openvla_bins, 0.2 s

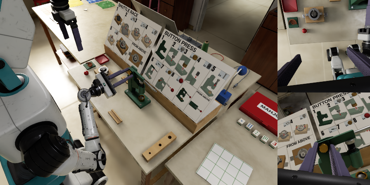R -55 -102 942, 79 -46 40, 53 85 -7, 32. L -325 -249 870, 0 66 75, 67 56 -49, 128. Base. Camera 833, 0 -66 -75

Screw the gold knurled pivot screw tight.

128 128 128 128 128 128 75 128 128 128 128 128 128 255 128 128 128
